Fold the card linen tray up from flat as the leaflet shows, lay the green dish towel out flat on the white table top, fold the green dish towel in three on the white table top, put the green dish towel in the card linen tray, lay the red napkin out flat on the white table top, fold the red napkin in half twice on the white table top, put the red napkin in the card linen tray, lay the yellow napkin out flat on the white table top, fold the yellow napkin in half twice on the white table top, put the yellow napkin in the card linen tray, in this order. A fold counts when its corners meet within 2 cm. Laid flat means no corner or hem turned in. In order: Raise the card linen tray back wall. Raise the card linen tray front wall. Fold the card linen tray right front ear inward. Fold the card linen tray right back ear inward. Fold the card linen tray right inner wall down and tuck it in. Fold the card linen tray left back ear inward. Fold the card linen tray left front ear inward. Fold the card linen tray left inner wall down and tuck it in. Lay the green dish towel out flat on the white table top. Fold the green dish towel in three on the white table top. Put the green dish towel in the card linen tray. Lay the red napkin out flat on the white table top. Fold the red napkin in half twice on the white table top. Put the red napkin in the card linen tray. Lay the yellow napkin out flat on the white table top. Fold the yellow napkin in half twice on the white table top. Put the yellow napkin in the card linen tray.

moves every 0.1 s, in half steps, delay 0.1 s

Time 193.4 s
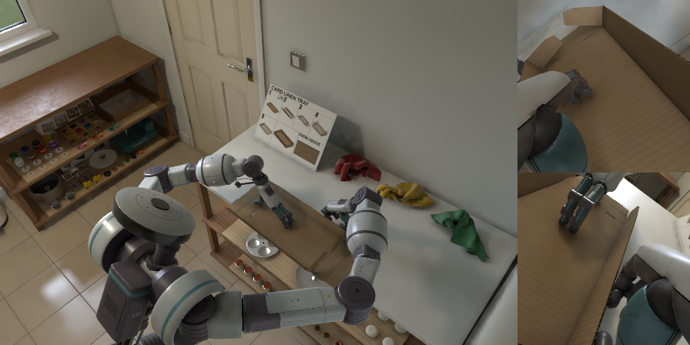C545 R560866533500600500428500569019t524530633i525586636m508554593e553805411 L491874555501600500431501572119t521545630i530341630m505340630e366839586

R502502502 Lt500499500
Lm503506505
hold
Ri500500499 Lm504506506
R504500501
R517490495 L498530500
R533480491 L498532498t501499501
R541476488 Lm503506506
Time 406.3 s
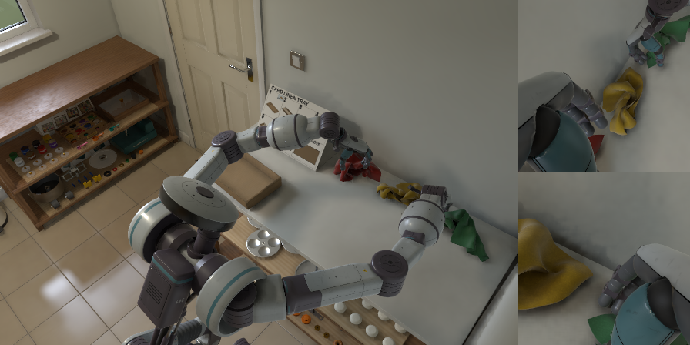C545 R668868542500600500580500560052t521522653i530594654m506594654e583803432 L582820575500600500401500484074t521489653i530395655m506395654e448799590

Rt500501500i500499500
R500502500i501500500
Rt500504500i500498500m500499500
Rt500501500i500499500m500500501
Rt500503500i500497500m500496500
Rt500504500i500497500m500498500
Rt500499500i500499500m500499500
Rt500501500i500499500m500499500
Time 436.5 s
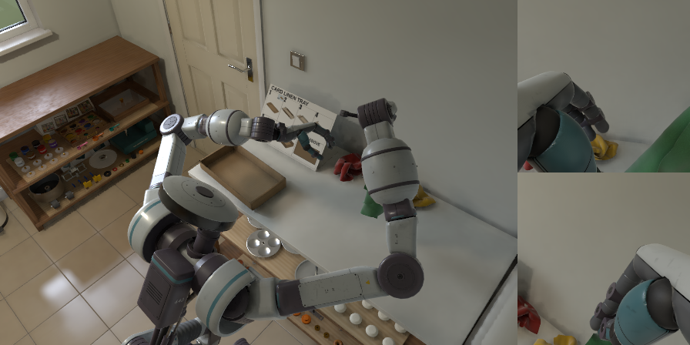C545 R589735529514597521553475581000t517555651i530557653m504564655e577753401 L545772549568556453438509422057t521480653i530403654m506404654e395784603

hold
hold
hold
hold
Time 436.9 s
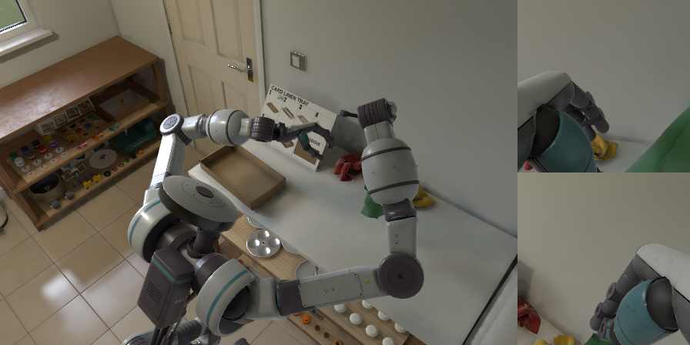C545 R589735529514597521553475581000t517555651i530557653m504564655e577753401 L545772549568556453438509422057t521480653i530403654m506404654e395784603

hold
hold
hold
hold
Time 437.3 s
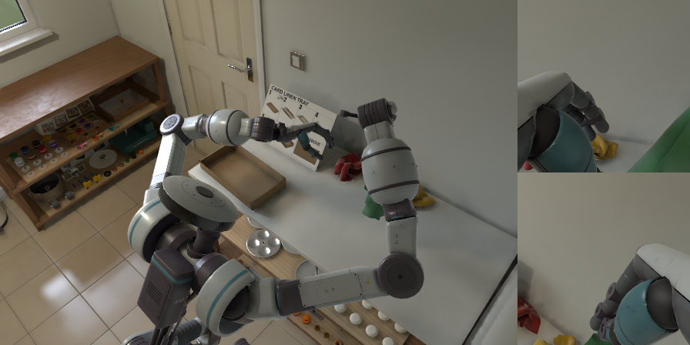C545 R589735529514597521553475581000t517555651i530557653m504564655e577753401 L545772549568556453439509422057t521480653i530403654m506404654e395784603

hold
hold
hold
hold
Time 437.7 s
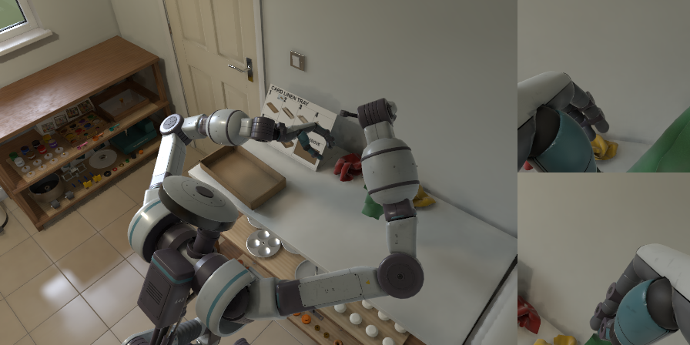C545 R589735529514597521553475581000t517555651i530557653m504564655e577753401 L545772549568556453438509422057t521480653i530403654m506404654e395784603

hold
hold
hold
hold
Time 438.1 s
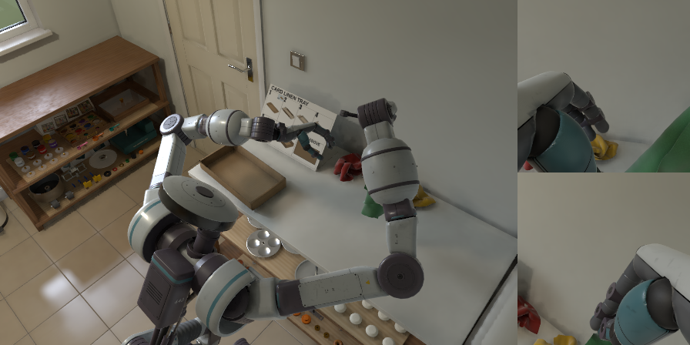C545 R589735529514597521553475581000t517555651i530557653m504564655e577753401 L545772549568556453438509422057t521480653i530403654m506404654e395784603

hold
hold
hold
L514512488
L529524475t500495500i500503500m500502500
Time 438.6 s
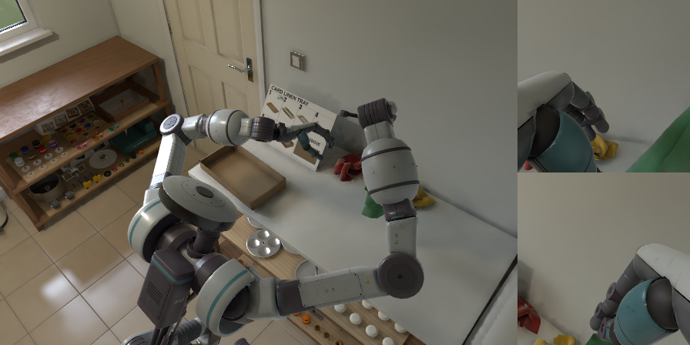C545 R589735529514597521553475581000t517555651i530557653m504564655e577753401 L545772549568556453439509422057t521480653i530403654m506404654e395784603

L543536465t500499500i500501500m500501500
L549538460t500496500i500504500m500504500
L554544457t500494499i500504500m500502500e566514494
L556546455t501486498i500509499m500504499e568514492
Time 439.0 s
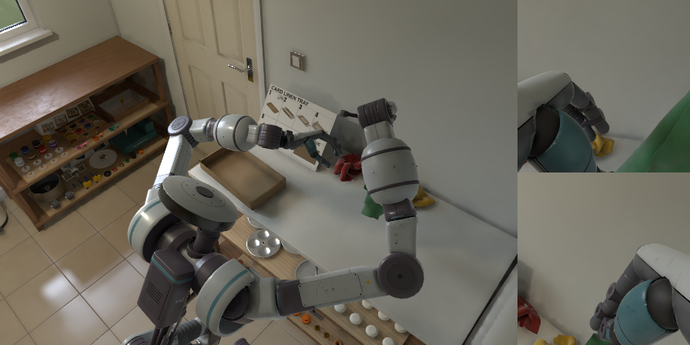C545 R589735529514597521553475581000t517555651i530557653m504564655e577753401 L553778543568556453438509422052t521478653i530405655m506405654e405787603

L554544457t500499500i500501500m500502500e567518490
L551538460t500500501i500501500e565518486
L543538465t500495500i500505500m500503500
L536530470t500502500i500501500m500502500
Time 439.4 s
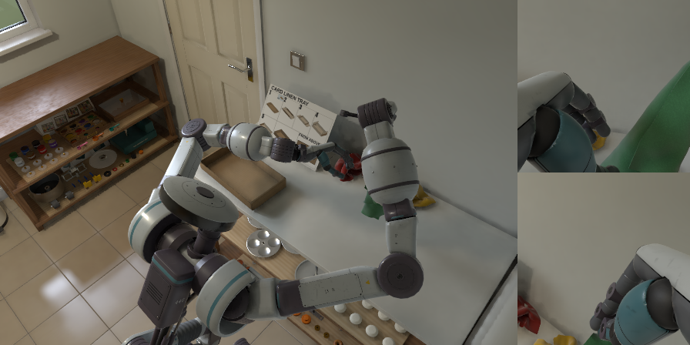C545 R589735529514597521553475581000t517555651i530557653m504564655e577753401 L564788534568557453438509422042t522472653i530410654m506409654e418791601

L522520483
hold
hold
hold
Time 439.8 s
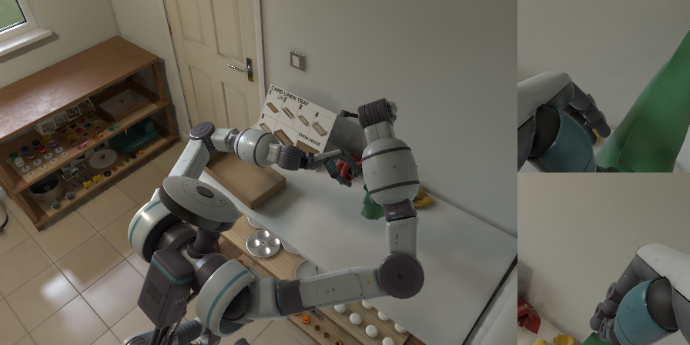C545 R589735529514597521554475581000t517555651i530557653m504564655e577753401 L569792530568556453438509422042t521473653i530411654m506411654e425793599

hold
hold
hold
hold
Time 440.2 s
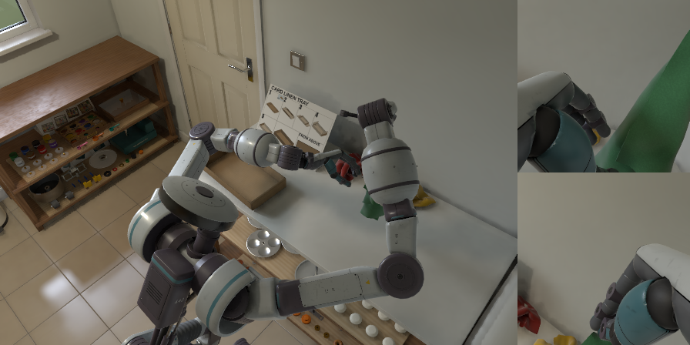C545 R589735529514597521553475581000t517555651i530557653m504564655e577753401 L569792530568556453438509422042t521473653i530411654m506411654e425793599

L500500500
hold
hold
hold
hold
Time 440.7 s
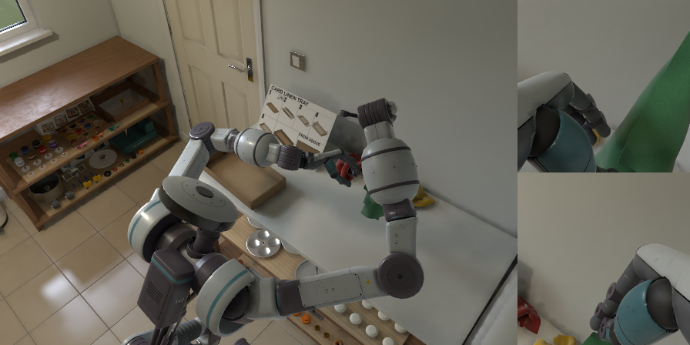C545 R589735529514597521553475581000t517555651i530557653m504564655e577753401 L569792530568556453439509422042t521473653i530411654m506411654e425793599

hold
hold
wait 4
L506504497i500499500m500499500
L511508494t500502500i500498500m500498500
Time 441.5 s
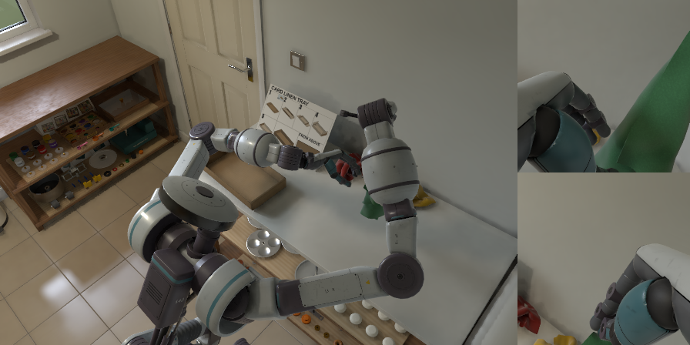C545 R589735529514597521553475581000t517555651i530557653m504564655e577753401 L569792530568556453439509422042t521473653i530411654m506411654e425793599

L517512493
L519512493t500502500i500498500m500498500
L521512491t500502500e521500493
L522512487t500502500i500498500m500498500
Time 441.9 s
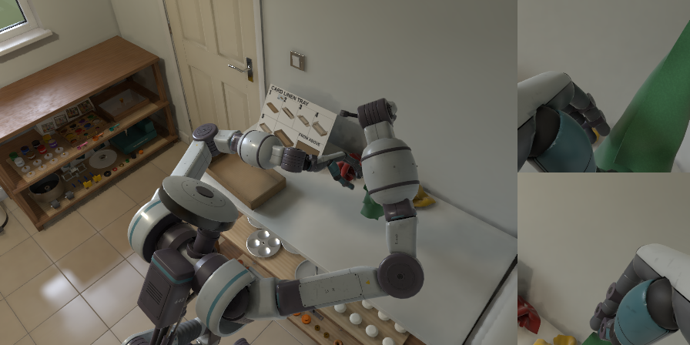C545 R589735529514597521553475581000t517555651i530557653m504564655e577753401 L573794529568556453438509422046t521475653i530409654m506408654e428795598

L522512487
L522512487
L524510484
L522510483
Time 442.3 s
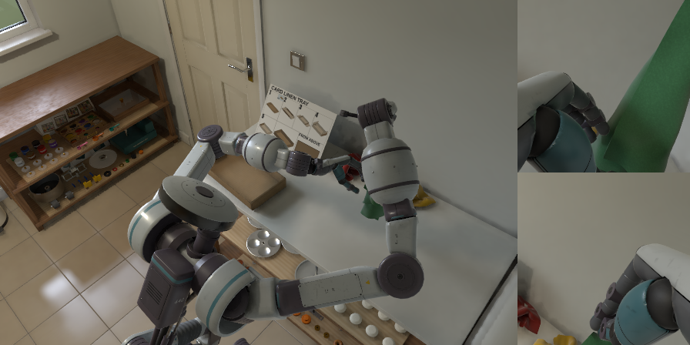C545 R589735529514597521553475581000t517555651i530557653m504564655e577753401 L577796526568556453438509422050t521477653i530407654m506407654e433796597

L520508483e525498490
L518506485
L516504487
L512506488
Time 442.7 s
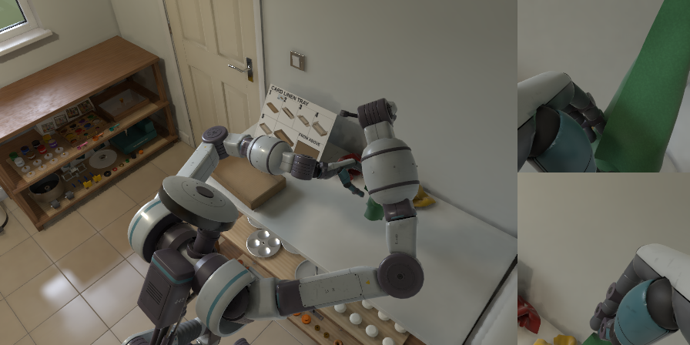C545 R589735529514597521553475581000t517555651i530557653m504564655e577753401 L582798523568556453438509422050t521477653i530407654m506407654e438796595

L507502493
hold
hold
L500500500
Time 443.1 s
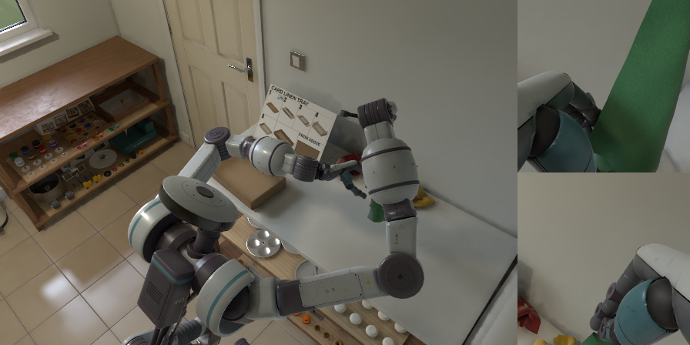C545 R589735529514597521553475581000t517555651i530557653m504564655e577753401 L583798521568556453438509422050t521477653i530407654m506407654e440797594

hold
hold
L502502500
hold
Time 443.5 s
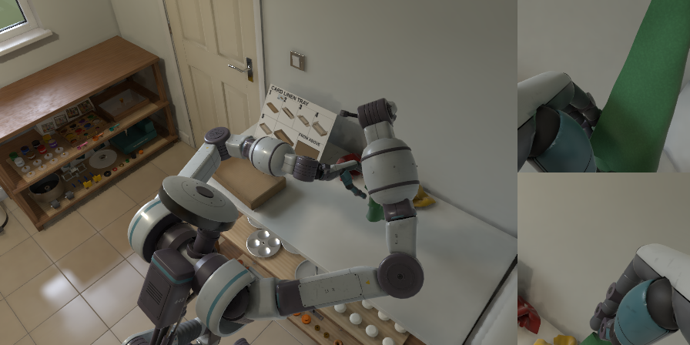C545 R589735529514597521553475581000t517555651i530557653m504564655e577753401 L583798521568556453439509422050t521477653i530407654m506407654e440797594

hold
hold
hold
hold
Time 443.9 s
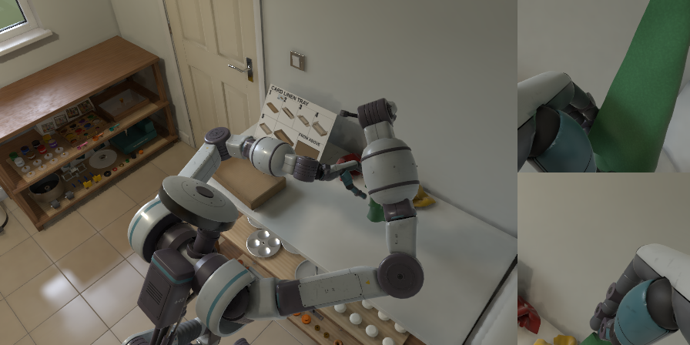C545 R589735529514597521553475581000t517555651i530557653m504564655e577753401 L583798521568556453438509422050t521477653i530407654m506407654e440797594

hold
hold
hold
hold
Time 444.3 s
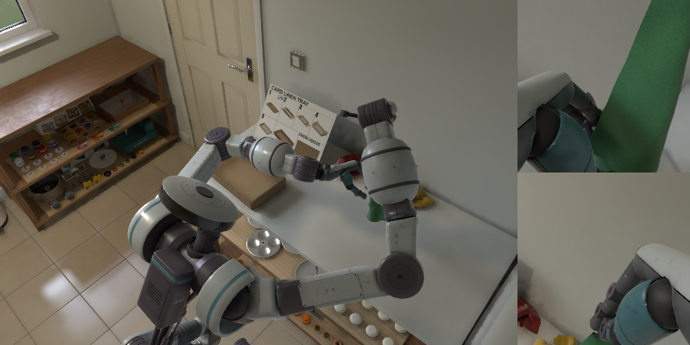C545 R589735529514597521553475581000t517555651i530557653m504564655e577753401 L583798521568556453438509422050t521477653i530407654m506407654e440797594

hold
hold
hold
hold
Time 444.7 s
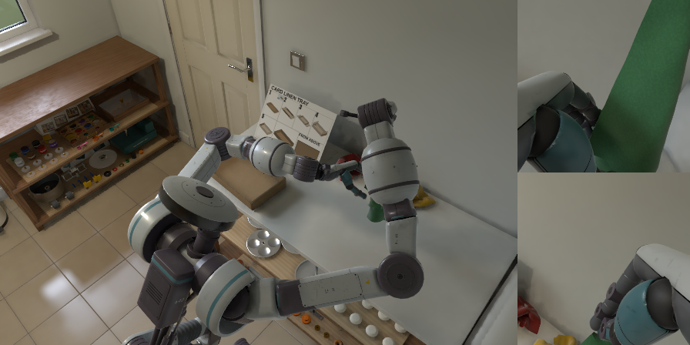C545 R589735529514597521553475581000t517555651i530557653m504564655e577753401 L583798521568556453439509422050t521477653i530407654m506407654e440797594

hold
hold
hold
hold
hold
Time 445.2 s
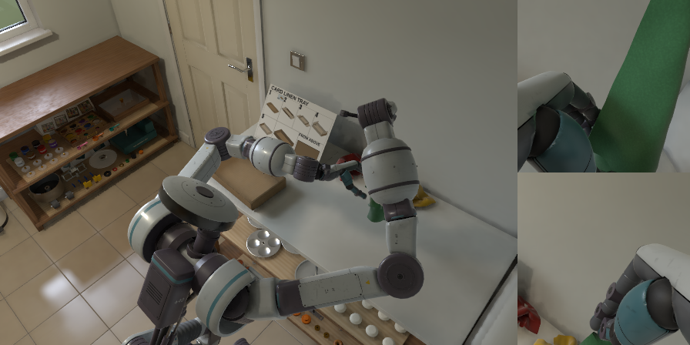C545 R589735529514597521553475581000t517555651i530557653m504564655e577753401 L583798521568556453439509422050t521477653i530407654m506407654e440797594

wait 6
Lt500499500
L500496502t500497500i500503500m500503500
L502490502t501496500i500502500m500501500
L502486502t501486498i500509499m500504499
L502488500t500499500i500501500m500502500
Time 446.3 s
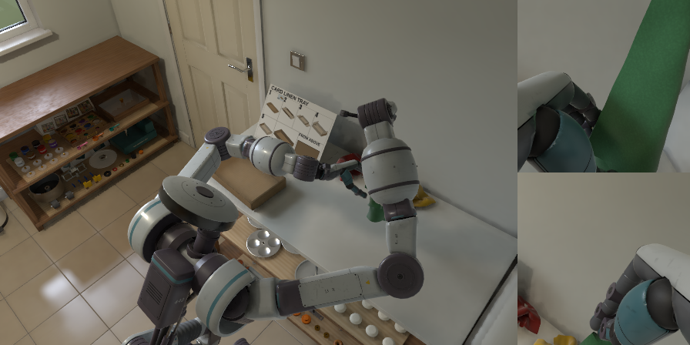C545 R589735529514597521553475581000t517555651i530557653m504564655e577753401 L583798522568556453439509422045t521474653i530409654m506408654e440797594

L502492500t500498500i500503500m500504500
Li500501501m500504501
Lt500498500i500502500m500501500
Lt501486497i500509498m500504499
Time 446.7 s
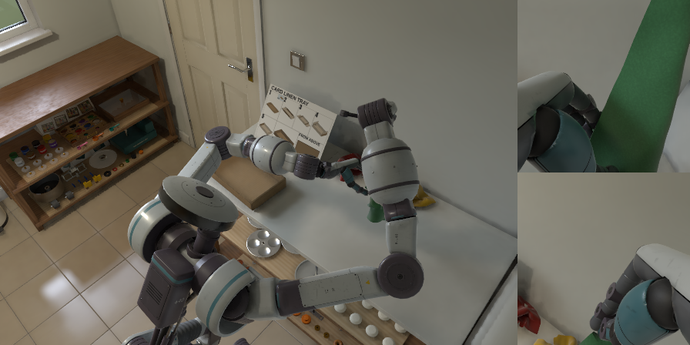C545 R589735529514597521553475581000t517555651i530557653m504564655e577753401 L584796522568556453439509422037t522470653i530413654m506412654e441796593

Lt500500501i500502500m500502500
Lt500499501i500503501m500504501
Lt499502502i500501501m500504501
Li500503500m500505500
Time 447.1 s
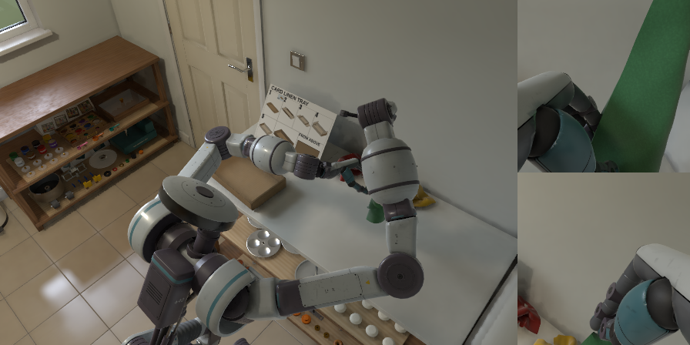C545 R589735529514597521553475581000t517555651i530557653m504564655e577753401 L584796522568556453439509422029t522466653i530417654m506415654e441796593

Lt501490498i500507499m500504499
Lt500499500i500501500m500501500
Lt500497500i500503500m500504500
Lt499499501i500503501m500504501
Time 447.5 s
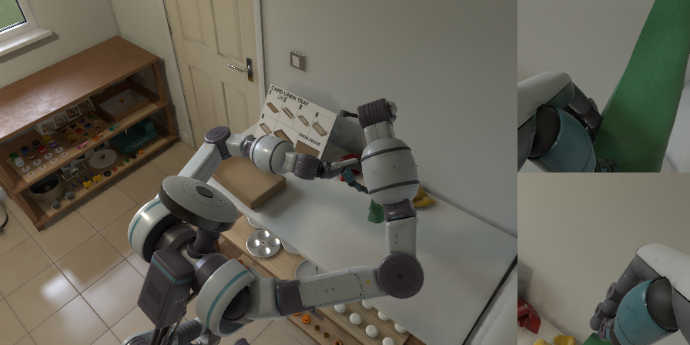C545 R589735529514597521553475581000t517555651i530557653m504564655e577753401 L584796522568556453439509422018t522460652i530423654m506420654e441796593

Lt500497500i500504500m500505500
Lt500493498i500504499m500502499
Lt501483495i500510496m500506497
Lt500499500i500502500m500503500
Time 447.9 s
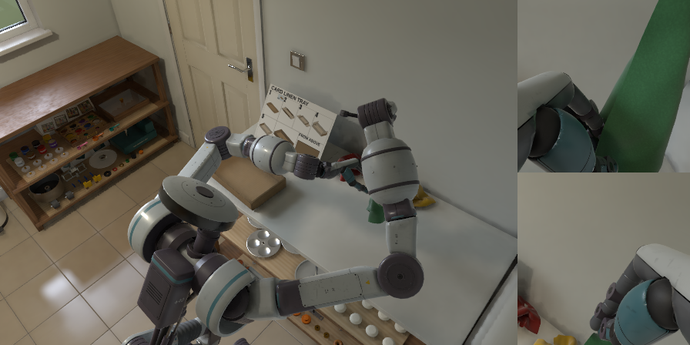C545 R589735529514597521553475581000t517555651i530557653m504564655e577753401 L584796522568556453439509422013t522458653i530426654m506425654e441796593

Lt500502502i500501501m500503501
Lt499504503m500502502
Lt500499501i500503500m500504500
Lt500495500i500504500m500505500
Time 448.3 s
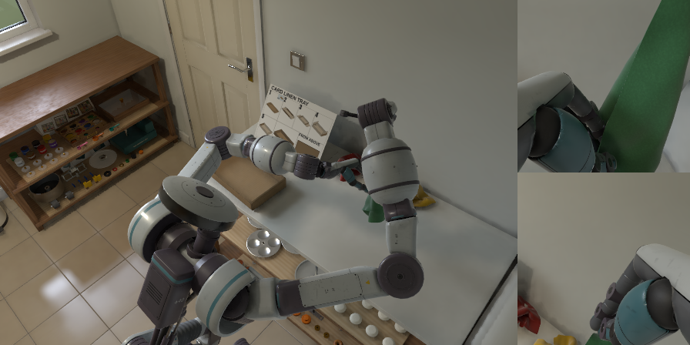C545 R589735529514597521553475581000t517555651i530557653m504564655e577753401 L584796522568556453439509422006t521455653i530429654m506429655e441796593

Lt500494500m500506500
Li500504500m500505500
Lt500495500i500505500m500506500
Lt500493500i500506500
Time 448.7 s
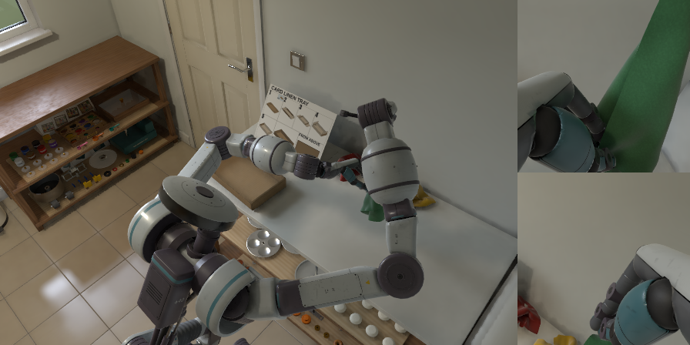C545 R589735529514597521553475581000t517555651i530557653m504564655e577753401 L584796522568556453438509422000t521451654i530432655m506435655e441796593

Lt500494499i500507499
Lt501487496i499509497m500505498
Lt502473490i499518493m501510495
Lt504462483i498525489m501513493
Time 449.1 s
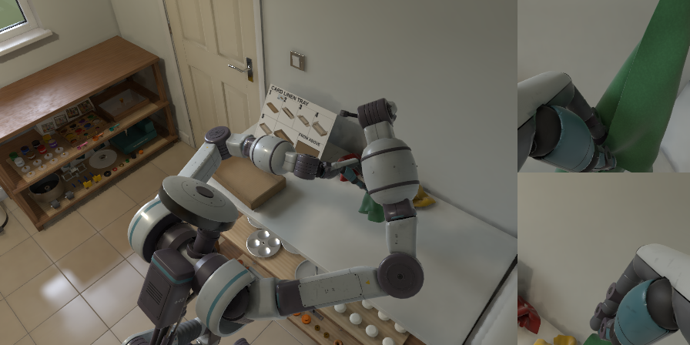C545 R589735529514597521553475581000t517555651i530557653m504564655e577753401 L584796522568556453439509422000t521451655i530434656m506437656e441796593

Lt505460482i498526488m502513493
hold
hold
hold
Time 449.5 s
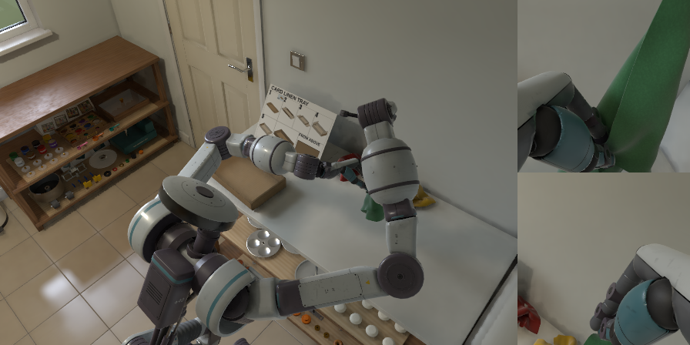C545 R589735529514597521553475581000t517555651i530557653m504564655e577753401 L584796522568556453438509422000t521448654i531435655m509438656e441796593

hold
hold
Lm497512493
hold
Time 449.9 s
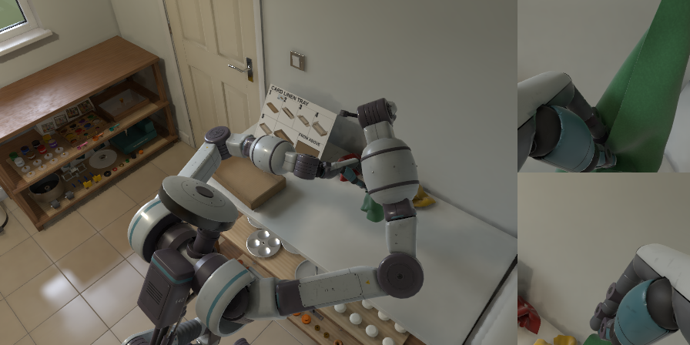C545 R589735529514597521553475581000t517555651i530557653m504564655e577753401 L584796522568556453438509422000t523449654i531435655m510439655e441796593

hold
hold
hold
hold
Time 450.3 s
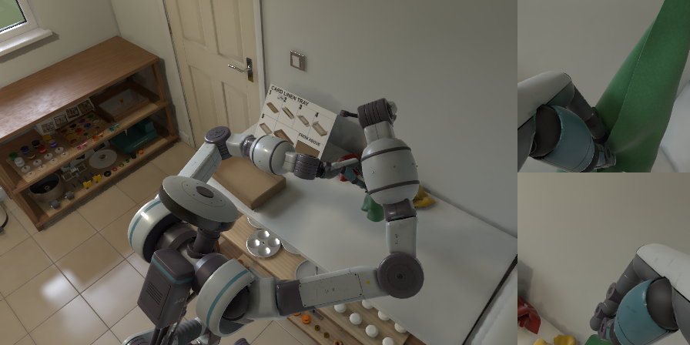C545 R589735529514597521553475581000t517555651i530557653m504564655e577753401 L584796522568556453439509422000t522449654i531435655m506439655e441796593

hold
hold
hold
hold
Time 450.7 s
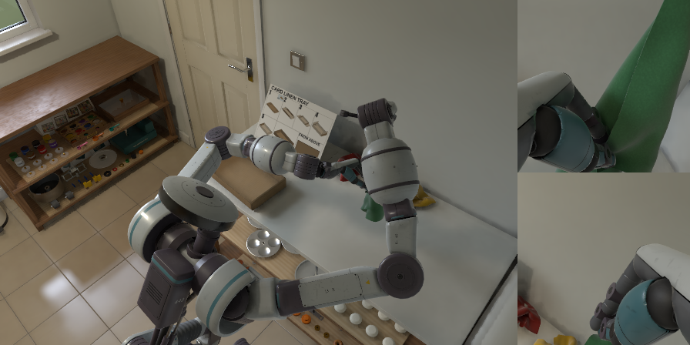C545 R589735529514597521553475581000t517555651i530557653m504564655e577753401 L584796522568556453438509422000t522449654i531435655m506439655e441796593

hold
hold
hold
hold
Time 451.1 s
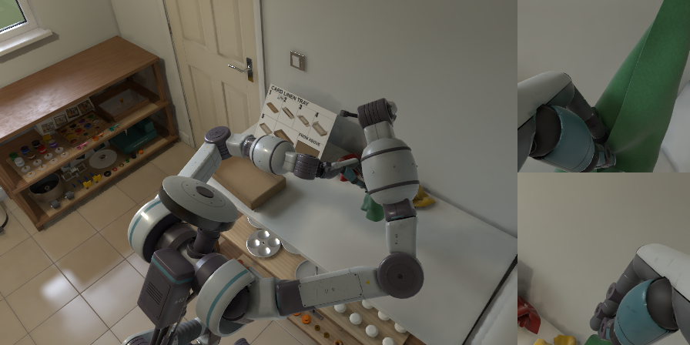C545 R589735529514597521553475581000t517555651i530557653m504564655e577753401 L584796522568556453438509422000t522449654i531435655m506439655e441796593

hold
hold
hold
hold
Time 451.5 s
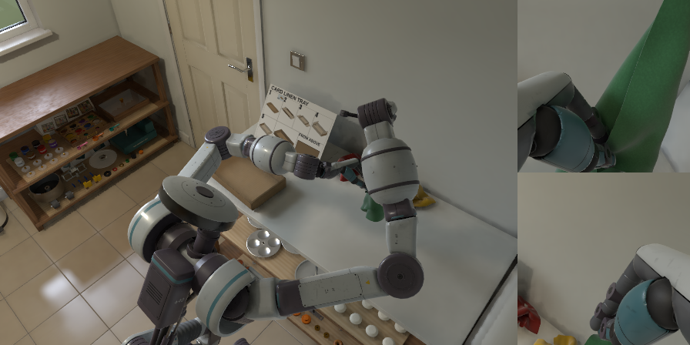C545 R589735529514597521553475581000t517555651i530557653m504564655e577753401 L584796522568556453438509422000t522449654i531435655m506439655e441796593

hold
hold
R508496487 L494496501505502503500
R514492476 L490492502509502507500
R519490467 L486488502511502508500
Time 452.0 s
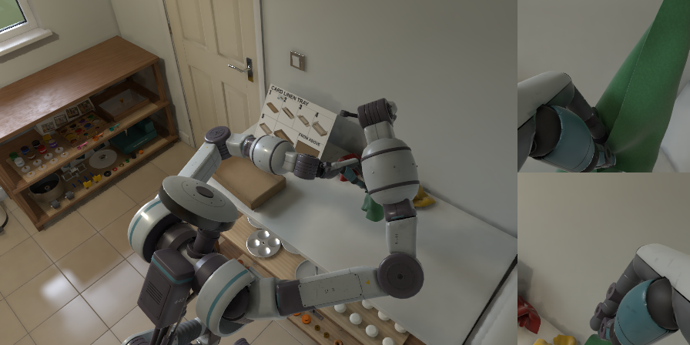C545 R589735529514597521553475581000t517555651i530557653m504564655e578753401 L583796522567557453438510422000t522449654i531435655m506439655e441795593

R521492466498502500500 L486488500511502508500
R523494464 L484486504512502510500
R523494462498502502500 L484482504514504510500
R524496458e497504468 L484480504514504512500e494450499
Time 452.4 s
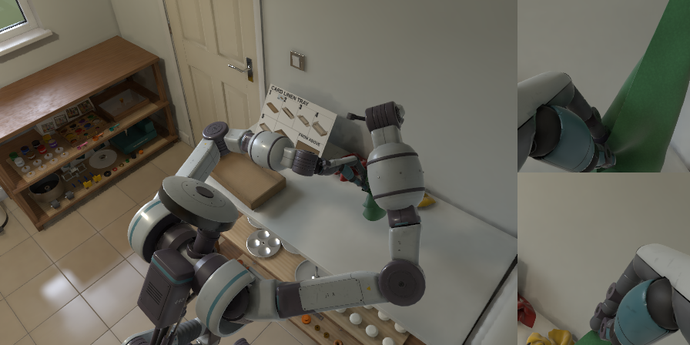C545 R594734522514597520554475580000t517555651i530557653m504564655e578754396 L580793522563565457436512424000t522449654i531435655m506439655e440789594

R525496454498502502500 L482476501516504512500
R527496449 L482470499516504514500
R527498449498502500500 L481466497519504515500
R529502449496502501500 L481462497519504515500
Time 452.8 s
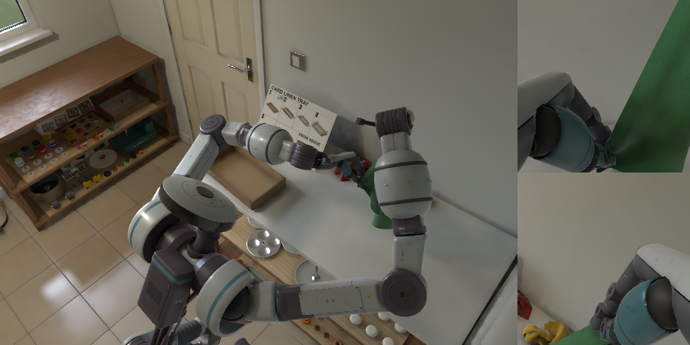C545 R598733512513597519555476580000t517556651i530557653m504564655e577756390 L576789523557574463433515427000t522449654i531435655m506439655e438779593

R528506447 L481460497521506517500e502436486
R528512443496502503500e503526467 L484454500521506517500e503430481
R525514440e503532467 L488448498523506517500e507428477
R525518441498502502500 L489446494523506517500e510430472
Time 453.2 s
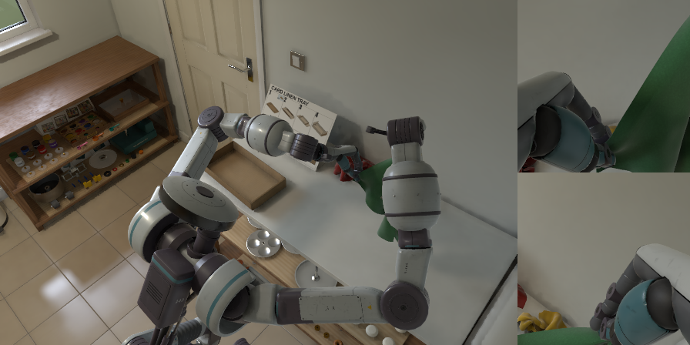C545 R604734501513598517556478580000t517556651i530557653m504564655e577760383 L572781523547584472429517432000t522448654i531435655m506439655e439766590

R524522442496502503500 L491444491523504519500e515432467
R522520446 L491438491523504519500e517430465
R519520451498502500500 L492436487521506517500e519432463
R514524457498502500500 L496440486521506515500e518438461
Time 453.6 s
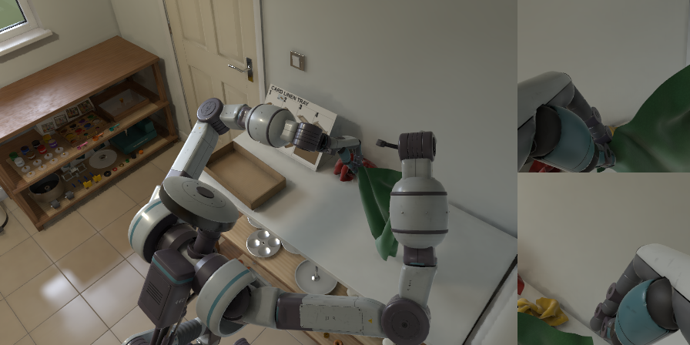C545 R609738489512598516558480579000t516557650i530556653m505562654e577765375 L570770522535593485424518437000t522448654i531435655m506439655e442752584

R510526460498502502500 L500444486521504515500e522444458
R509522464498502502500t506502501i500501500m501499499 L502450486518504513500e522448458
R505518469498502502500i500502500 L504452483516504512500e521456462
R502518473t506501501i500502500m501500499 L502458484514504510500e527476468
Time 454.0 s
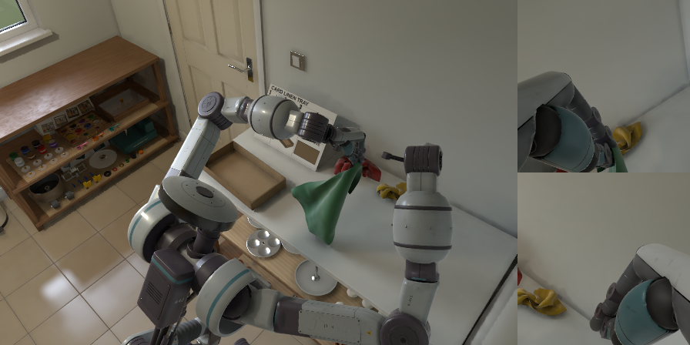C545 R611743481511598515559481579000t516557650i530557653m505562654e575769367 L569759520525597497420519443000t522448654i531435655m506439655e445740576

R500516476i499500499 L504458487514502510500e536490470
R501516480498502500500t506502499i499498498m501497498 L506464487514502510500e534488471
R503514481t507507497i499494497m501495497 L508468487511502508500e524478470
R502510490t508515494i499488495m501492496 L502482490507502505500
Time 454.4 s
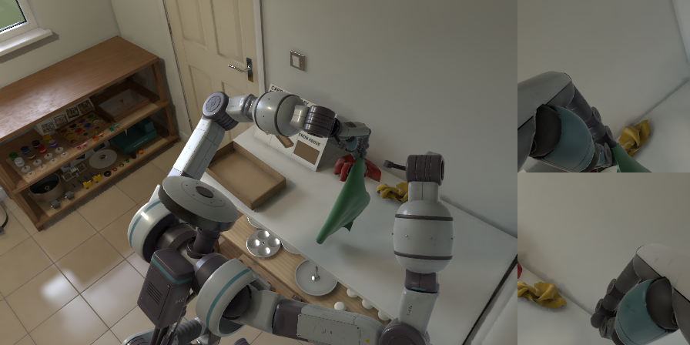C545 R612746476511598514560482578000t516558651i530561653m505565655e574771362 L569750517517598506418518446000t522448654i531435655m506439655e452736570

R499504496t509525488i499482491m501488494 L499494496
L498498502502500500500
Rt509521491i499485493m501490495
hold
